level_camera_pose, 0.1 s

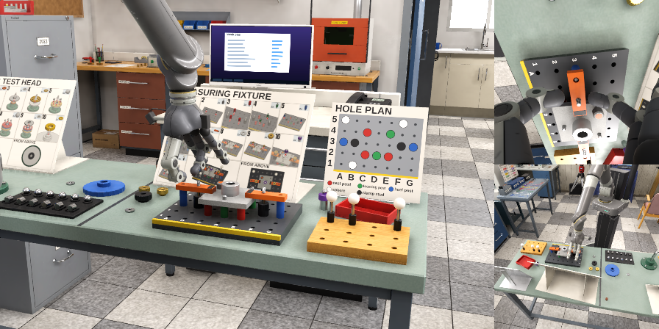R -135 365 1232, 5 100 1, 45 -3 89, 33, tips 0 -29 158, 30 121 161, 0 27 160, -30 124 158. Base. Camera 440, 0 26 97, 100 -1 0
R466591558505600501545497589033t500500500i500500500m500500500r500500500 B500500500

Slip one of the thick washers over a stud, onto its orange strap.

R462591559504600500568498573032t500500499i500504496
